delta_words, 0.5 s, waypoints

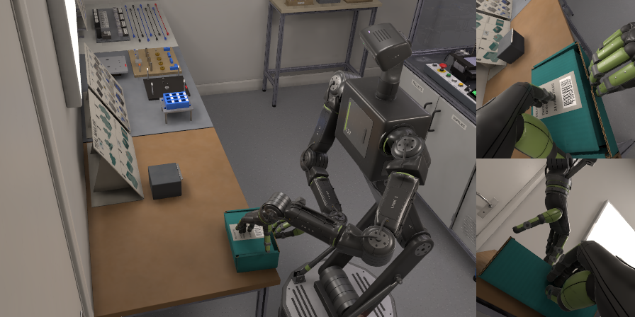R 179 1225 1218, -86 48 -18, -47 -87 -12, 5, tips 15 37 124, 21 56 125, 4 56 125, -13 58 122, -28 60 110. L 109 1184 1155, -2 99 -15, 51 -12 -85, 96, tips 15 12 123, 21 -104 125, 3 -109 125, -12 -107 122, -28 -104 102. Base. Camera 1278, 2 60 80, 100 -4 0

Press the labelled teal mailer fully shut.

R left 20 up 1 near 4 cw 1 open 2t500500501i500502500m500502502r500500500 L right 1 down 4 tipnear 1 tipright 1 close 1t500500500i500497499m502502500l500500500 B500500500
